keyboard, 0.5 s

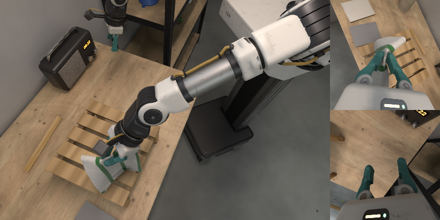R -186 576 600, -25 97 -9, -34 0 94, 54. L -126 503 131, -58 73 -36, -53 0 85, 4. Camera 771, 3 88 47, 100 -3 0

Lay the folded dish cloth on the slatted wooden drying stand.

R> w1 L> a36 f59 w57 z2
